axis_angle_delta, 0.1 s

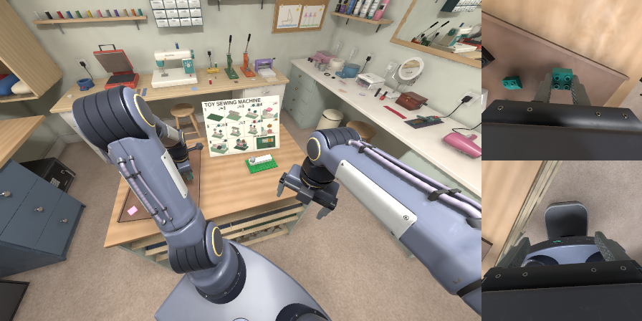R 307 28 262, 0 0 -100, 0 -100 0, 110. L 264 504 77, 0 0 -100, -48 -88 1, 30. Base. Camera 36 46 691, 54 37 -75, 57 -82 0

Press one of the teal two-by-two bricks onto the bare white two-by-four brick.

right position: 0.0 0.0 0.0; rotation: 0.26 0.97 0.03 0.1
left position: 0.0 0.0 -0.1; gripper: 0.0
base: 0.0 0.0 0.0
